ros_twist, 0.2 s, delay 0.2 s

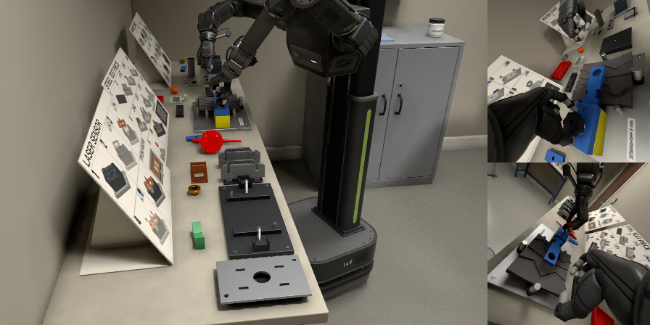R 398 -246 136, 0 -1 -100, 53 85 -1, 20, tips 13 17 90, 14 62 92, 5 37 62, -8 34 56, -18 33 50. L 455 -22 105, -1 -1 -100, -49 87 0, 15, tips -1 -19 105, 27 -57 105, 5 -37 58, -8 -34 54, -18 -33 48. Base. Camera 1083 1339 644, -41 -78 -47, -89 47 0

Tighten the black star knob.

right_twist: {linear: {x: 0.000, y: 0.000, z: 0.000}, angular: {x: 0.00, y: 0.00, z: 0.00}}
right_gripper: {position: 0.020}
right_thumb: {thumb_x: 0.000, thumb_y: 0.000, thumb_z: 0.000}
right_index: {index_x: 0.000, index_y: 0.000, index_z: 0.000}
right_middle: {middle_x: 0.000, middle_y: 0.000, middle_z: 0.000}
right_ring: {ring_x: 0.000, ring_y: 0.000, ring_z: 0.000}
right_little: {little_x: 0.000, little_y: 0.000, little_z: 0.000}
left_twist: {linear: {x: 0.000, y: 0.000, z: 0.000}, angular: {x: 0.00, y: 0.00, z: 0.00}}
left_gripper: {position: 0.017}
left_thumb: {thumb_x: -0.003, thumb_y: 0.015, thumb_z: 0.004}
left_index: {index_x: 0.002, index_y: -0.017, index_z: 0.001}
left_middle: {middle_x: 0.000, middle_y: 0.000, middle_z: 0.000}
left_ring: {ring_x: 0.000, ring_y: 0.000, ring_z: 0.000}
left_little: {little_x: 0.000, little_y: 0.000, little_z: 0.000}
cmd_vel: {linear: {x: 0.000, y: 0.000}, angular: {z: 0.00}}
